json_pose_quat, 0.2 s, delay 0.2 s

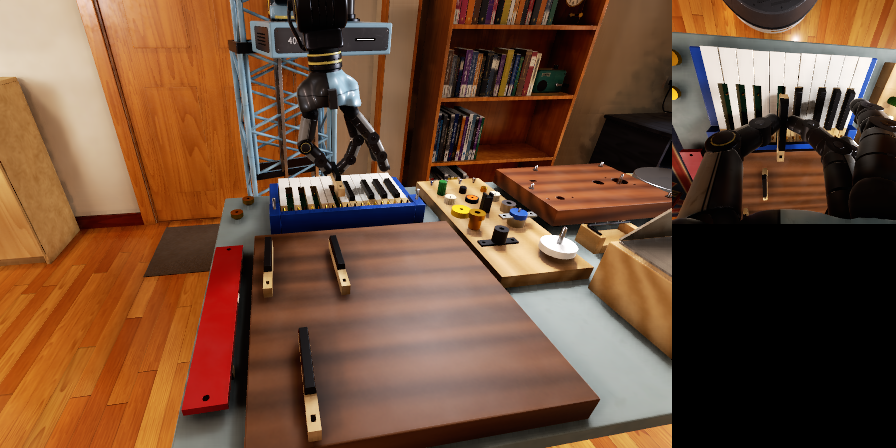R 518 -102 78, 4 9 -100, 26 96 10, 5, tips 0 -16 175, 30 95 176, 0 12 177, -30 95 177. Camera 1136 -387 337, -78 37 -51, 42 91 1
{"arm": {"position": [0.518, -0.102, 0.078], "rotation": [0.014, 0.130, 0.990, 0.046], "gripper": 0.005, "thumb": [0.000, -0.016, 0.175], "index": [0.030, 0.095, 0.176], "middle": [0.000, 0.012, 0.177], "ring": [-0.030, 0.095, 0.177]}}

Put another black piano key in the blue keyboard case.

{"arm": {"position": [0.514, -0.101, 0.065], "rotation": [0.011, 0.129, 0.990, 0.046], "gripper": 0.000, "thumb": [0.000, -0.005, 0.171], "middle": [0.000, -0.004, 0.170]}}
